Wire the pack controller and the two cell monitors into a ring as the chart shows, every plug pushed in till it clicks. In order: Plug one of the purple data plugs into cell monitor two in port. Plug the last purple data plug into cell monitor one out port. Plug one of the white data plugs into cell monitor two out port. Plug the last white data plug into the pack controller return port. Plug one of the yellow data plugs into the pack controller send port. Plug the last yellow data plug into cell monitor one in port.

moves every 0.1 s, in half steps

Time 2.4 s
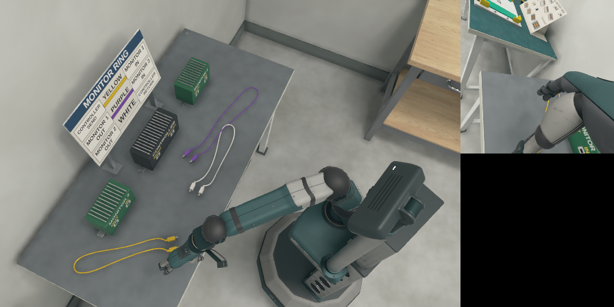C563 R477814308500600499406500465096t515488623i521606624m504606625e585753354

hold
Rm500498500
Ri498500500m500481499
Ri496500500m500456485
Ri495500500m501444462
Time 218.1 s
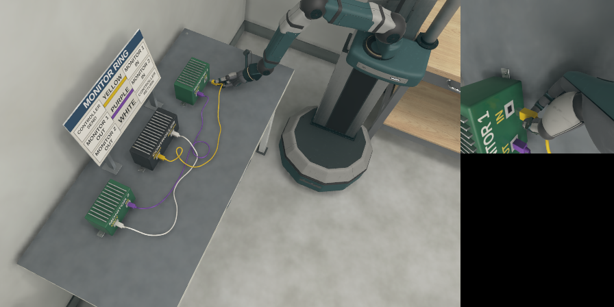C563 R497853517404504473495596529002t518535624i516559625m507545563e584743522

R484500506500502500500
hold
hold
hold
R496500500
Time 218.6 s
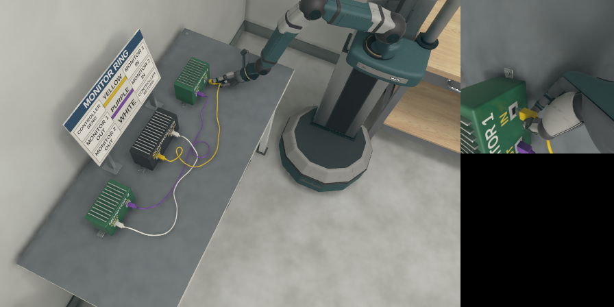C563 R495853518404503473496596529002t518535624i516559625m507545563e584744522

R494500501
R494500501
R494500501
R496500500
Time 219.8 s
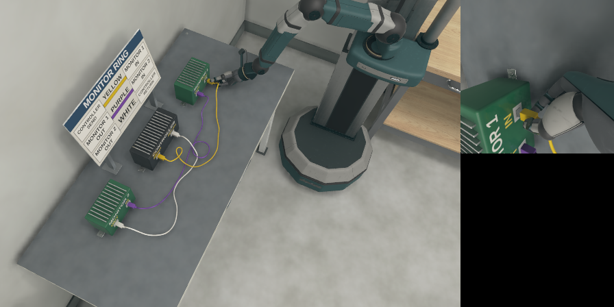C563 R493853519404504474496596529002t516535624i516559625m507545563e583745523

hold
hold
Rt499505499i500496499m499499511
Rt500517494i502484494m499499509
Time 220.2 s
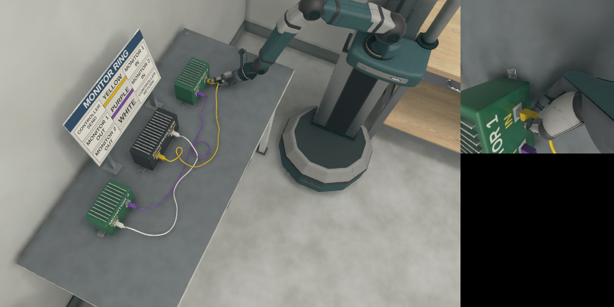C563 R493853519404504474496596529002t515535624i516560625m506543568e583745523

Rt503528488i505474488m500500504
Rt504532485i506469485m500500497
R494498503m500500497
R490496505m500500497
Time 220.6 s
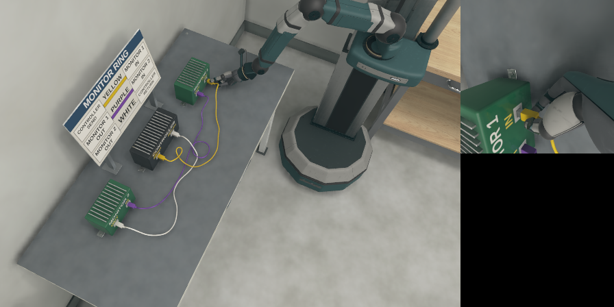C563 R493853519404504474496596529000t515537624i516560625m506544568e583745523

R489494507500502500500i506469484m500500497
R485494508
R481492508t505529486m500500497
R479490508
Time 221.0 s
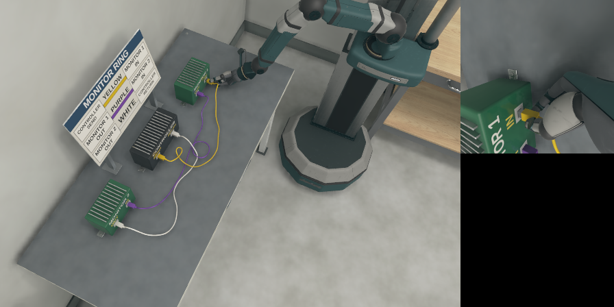C563 R492853519403505474497596529000t514537624i516560625m507544565e583745523

R477490510
R477490510t504530486i506469485m500501498
R475490511500502504500
R473490511
R471490513
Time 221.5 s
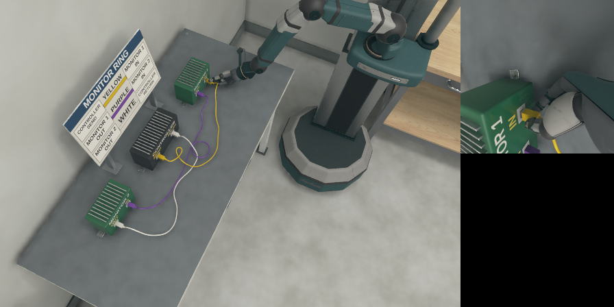C563 R491853520403505475497596528000t514537623i515560626m507545563e583745523

R469490513
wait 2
R469490513
hold
R467492515
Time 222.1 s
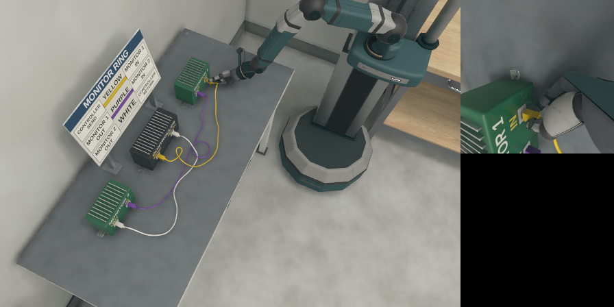C563 R491853520403505475498596528000t513538623i515561626m507545563e583745523

R465492516
hold
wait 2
R467490515
R465490516
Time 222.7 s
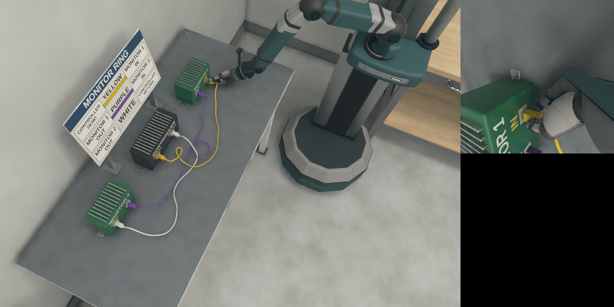C563 R491853520403505475498596528000t513537623i515561626m507545563e583745523

R463492516500502504500
R464492518
hold
hold
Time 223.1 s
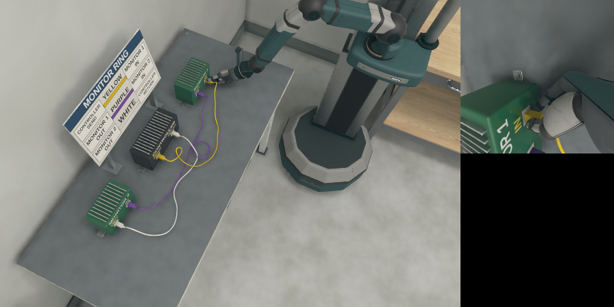C563 R489853521403505476498596528000t512537623i515560626m507545563e583746524

hold
hold
R483494508t506524490i505474488
R492496503500500504500t505520492i504478491
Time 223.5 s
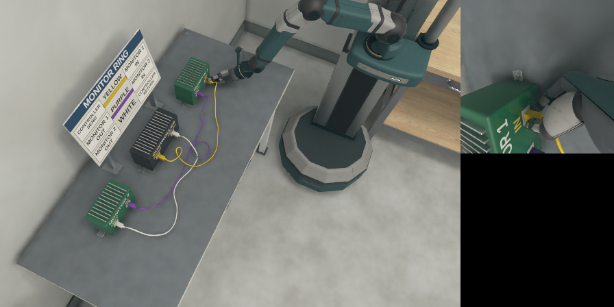C563 R489853521403504475497596528001t513537623i515560626m507545563e583746524

R498500500t504517494i503481493
R504500500502498502500t503515495i503483494
R504500500t503514496i503485495
R504500500t501513496i502486495
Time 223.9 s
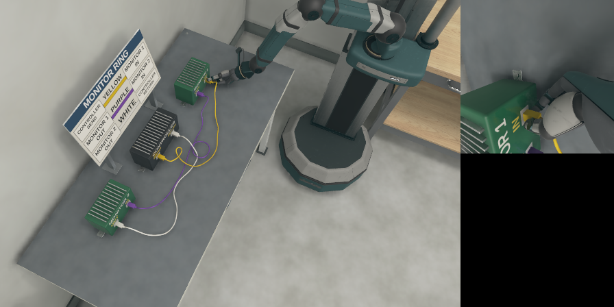C563 R490853521403504475496596529002t514536624i516560626m507545563e583746524

Rt501513496i502487496
Rt500512496
Ri502488496
Rt500511496
Rt500508497i501491497
Rt500503499i500497499
Rt500499500i500501500
Rt500497500i500503500
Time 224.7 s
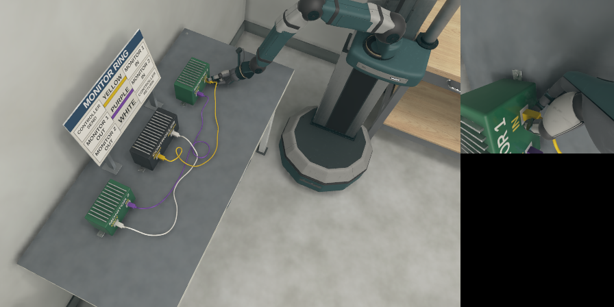C563 R490853521403504475496596529003t515535624i515562626m507545563e583746523

R502500500t500495500i500505500
Rt500490500i500508500m500499505
Rt500492500i500505500m500499504
Rt500495500m500499508
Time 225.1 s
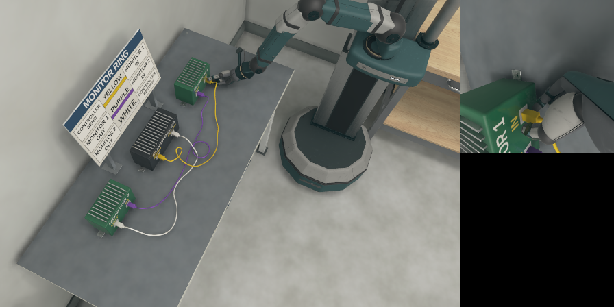C563 R490853520403504474496596529013t515528624i515568626m507544565e583746523

Rm500499507
Ri500499500m500500503
Rm500500502
Rm500500502
R502500502
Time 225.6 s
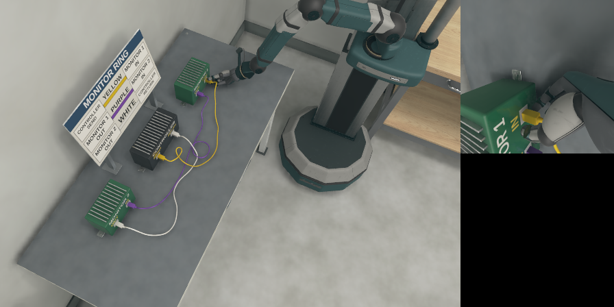C563 R490853521403504475496596529015t515525624i516568626m507543572e583746523

R513498513500502498500
R527496523501504494500m500501501
R537488528507500489500
R543480528517492488500
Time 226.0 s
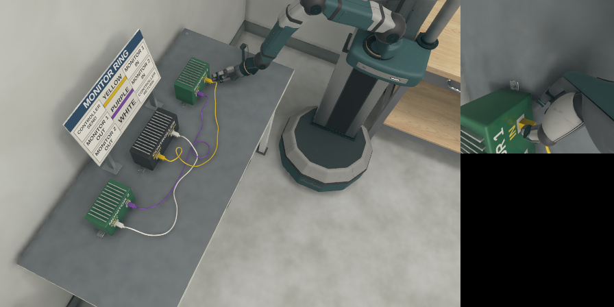C563 R497851526404510475501594533016t515525624i516568626m507544574e584741526

R547474523529482487500
R544468518537472488500
R537464506543462491500
R532464497548456495500
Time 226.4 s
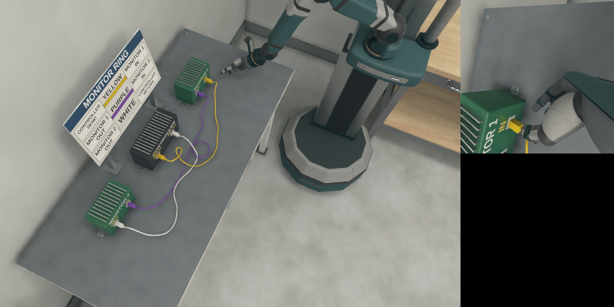C563 R506845528413527458497581559016t515525624i516568626m507544574e589730529

R529464493550454495500
R527464493548454495500
R528462495548454495500
R530462497548452493500
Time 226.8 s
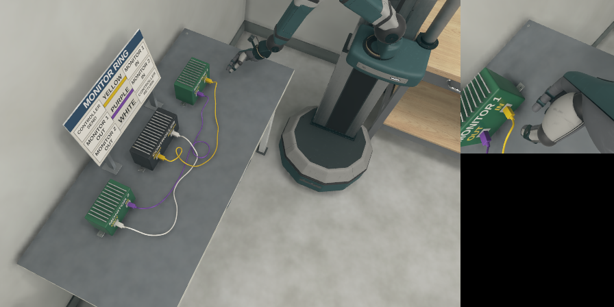C563 R513837526432548445474555579016t515525624i516568626m507544574e596720530

R530464499547452491500
R528464501547452491500
R528464501545452491500
R528464501545450491500
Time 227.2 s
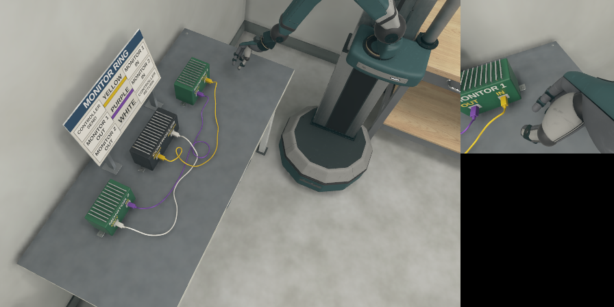C563 R521831527457572445447529580016t515525624i516568626m507544574e603711530

R528464499545450491500
R528466499543450491500
R528468497541450490500
R526470497537452490500
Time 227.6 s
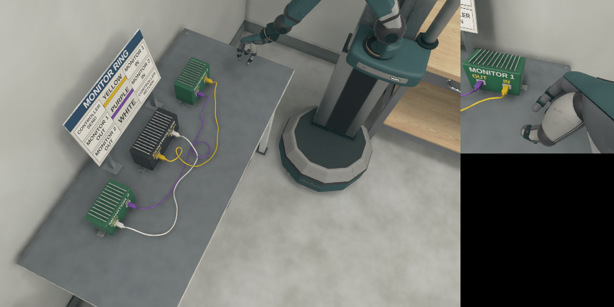C563 R528824528480589460421510561016t515525624i516568626m507544574e612704530

R522474496531460493500
R516482496524470496500
R510490497512484497500
R502496498504494498500
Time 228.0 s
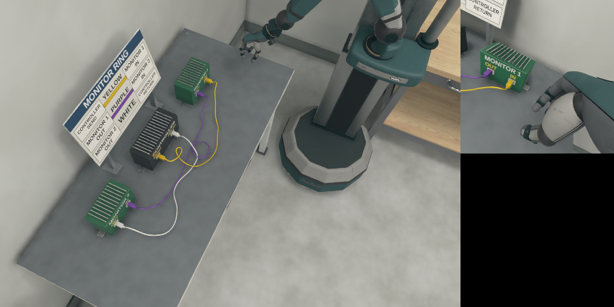C563 R531821528489595470412505546016t515525624i516568626m507544574e617700530

hold
hold
hold
hold
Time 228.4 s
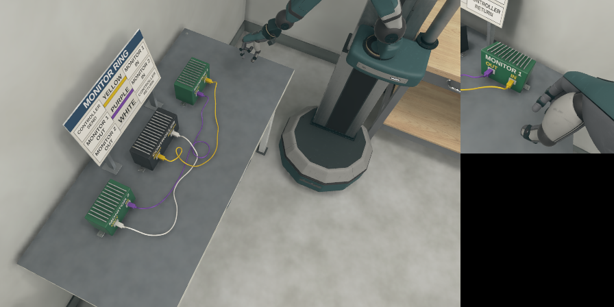C563 R531821528490595471411505546016t515525624i516568626m507544574e617700530

hold
hold
hold
hold
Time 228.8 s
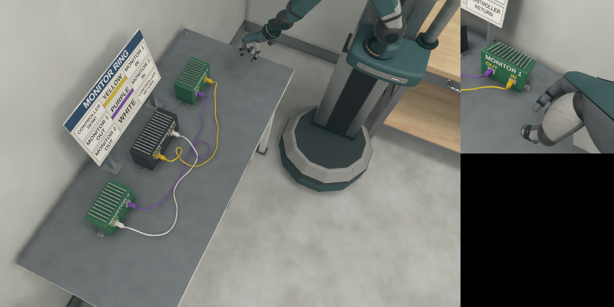C563 R531821528490595470411505546016t515525624i516568626m507544574e617700530

done
